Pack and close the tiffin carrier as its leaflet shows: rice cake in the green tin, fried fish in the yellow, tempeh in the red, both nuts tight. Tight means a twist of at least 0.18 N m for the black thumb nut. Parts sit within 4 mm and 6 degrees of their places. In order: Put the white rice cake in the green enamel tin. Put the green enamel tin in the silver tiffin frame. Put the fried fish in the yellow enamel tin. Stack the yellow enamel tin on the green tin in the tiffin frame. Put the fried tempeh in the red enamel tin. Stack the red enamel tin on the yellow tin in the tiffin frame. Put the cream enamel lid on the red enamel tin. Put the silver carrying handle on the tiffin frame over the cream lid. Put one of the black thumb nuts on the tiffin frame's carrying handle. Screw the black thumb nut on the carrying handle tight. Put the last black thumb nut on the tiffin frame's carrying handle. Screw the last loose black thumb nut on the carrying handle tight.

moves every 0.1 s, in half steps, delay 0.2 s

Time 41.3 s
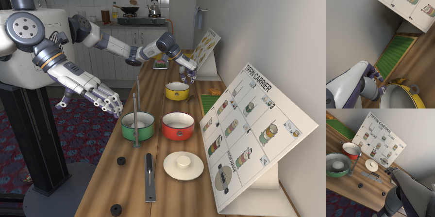C528 R450572371500600500599500487096t515465608i521627609m504629610r487629606l469624585e356535329 L531599499511597521404504529004t514468623i516442625m507456569r490459561l479460556e457584559

Lt500497501
L547494468t500496500i500504500l500501503
Lt500495500i501506499
Lt500495500
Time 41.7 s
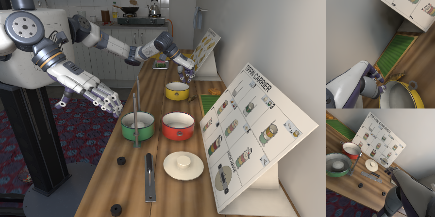C528 R450572371500600500599500487096t515465608i521627609m504629610r487629606l469624585e355535329 L529599501511597521404505527000t515465624i516445626m506456574r490460566l479461559e456584561

L496502504500504500500t500507500i499493500
L496514510501516501500t500520500i498476500
L494528514501526504500
L496540513500520503500i499485500
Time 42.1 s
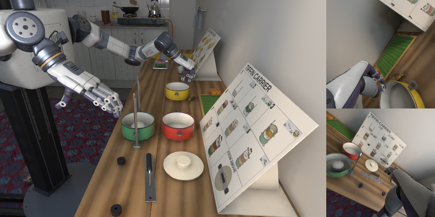C528 R449572371500600500599500487096t515465608i521627609m504629610r487629606l469624585e356535329 L529599501511597521404505528000t515463625i517447625m506456574r490460566l479461560e456584561

L496546507t500505500
L493548504
L486540506
L470524510
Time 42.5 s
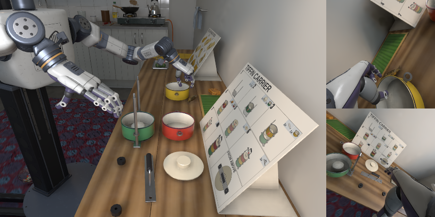C528 R450572371500600500599500487096t515465608i521627609m504629610r487629606l469624585e356535329 L528607503512597520408503539027t515482625i515425626m506456574r490460566l479461560e452584566

L457510517
L450502521
L452498519
L456500518
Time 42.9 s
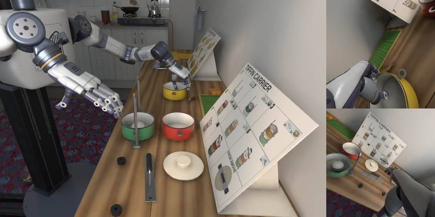C528 R450572371500600500599500487096t515465608i521627609m504629610r487629606l469624585e356535329 L523611504512597520408503539028t515483625i515424626m506456574r490460566l479461560e448584570

L466500517
hold
L497500503i500501499
hold
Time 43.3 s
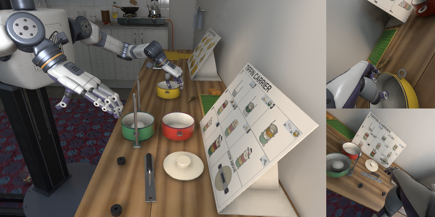C528 R450572371500600500599500487096t515465608i521627609m504629610r487629606l469624585e356535329 L514611508512597520408503539028t515483625i515424626m506456574r490460566l479461560e442581577

hold
L501500499
Li500499501
hold
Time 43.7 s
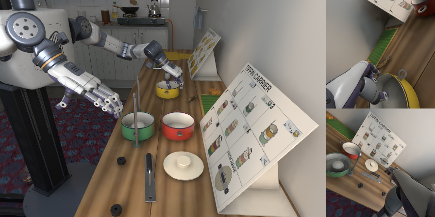C528 R450572371500600500599500487096t515465608i521627609m504629610r487629606l469624585e356535329 L514611508512597520408503539028t515483625i515425625m506456574r490460566l479461560e442580577

L501480501500502500500
L504454501497504500500
L530436490491508503500
L561442471484514507500
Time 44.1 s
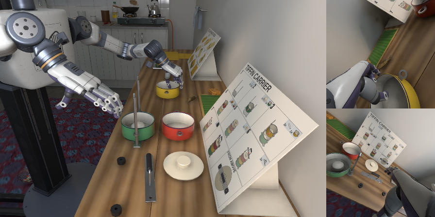C528 R450572371500600500599500487096t515465608i521627609m504629610r487629606l469624585e356535329 L514610508512597520408503539028t515483625i515423626m506456574r490460566l479461560e442580577

L591468455480518511500
L602500447476522513500
L584532457477520511500
L555552474483516508500
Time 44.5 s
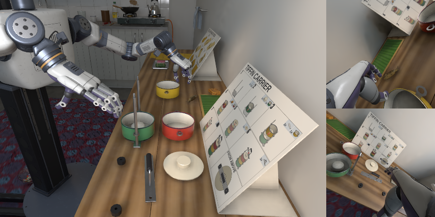C528 R450572371500600500599500487096t515465608i521627609m504629610r487629606l469624585e356535329 L526600502508599510412503548028t515483625i515423626m506456574r490460566l479461560e450580571

L527550490489510506500
L510532499
L503512500
L500504500499500499500
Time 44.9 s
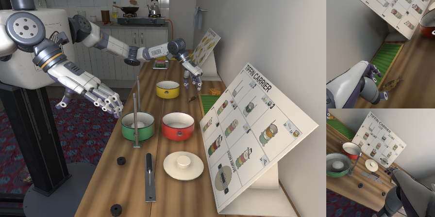C528 R450572371500600500599500487096t515465608i521627609m504629610r487629606l469624585e356535329 L536608497502600499417503556028t515483625i515423626m506456574r490460566l479461560e455584562

hold
hold
L499522499500502500500t500498500i500502500
L499544496500504500500t500495499i500506499r500499499l500500499
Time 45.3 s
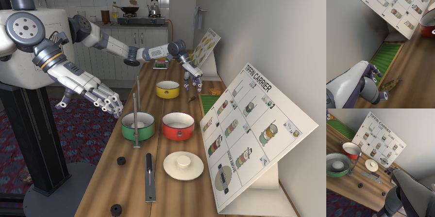C528 R450572371500600500599500487096t515465608i521627609m504629610r487629606l469624585e356535329 L536609497503600498417504556028t515483625i515423626m506456574r490460566l479461560e454585563

L497560497t500498500i500502500r500499500l501500500
L500552500500502500500l501500500
L499534501i500499500l500500501
L500514500
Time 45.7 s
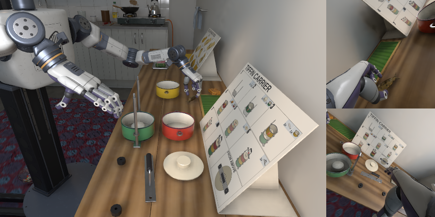C528 R450572371500600500599500487096t515465608i521627609m504629610r487629606l469624585e356535329 L536616497503600498418504557024t515480624i515426626m506456574r490459566l479461559e453587562

hold
hold
Lt501501500
Lt501494500i500505500
hold
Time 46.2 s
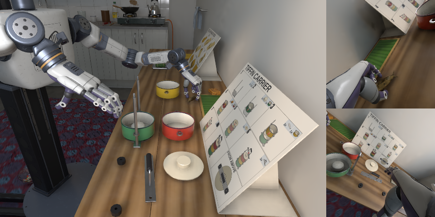C528 R450572371500600500599500487096t515465608i521627609m504629610r487629606l469624585e356535329 L536619497503600498418503558025t515481625i515426625m506456574r490459566l479461560e452588562

Li500505500
Lt500494500i499505500
Lt500494500i499505500
Lt500493500i500505500
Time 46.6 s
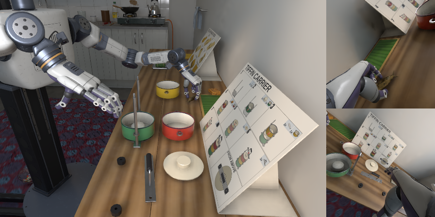C528 R449572371500600500599500487096t515465608i521627609m504629610r487629606l469624585e356535329 L536619497502600498418503558019t515478625i515431625m506456574r490459566l479461560e452588562

Lt500493499i500506500
Lt500492499i500506500
Lt500496499i500502499
Lt501494498i501504498m500500499r500500498l500500498
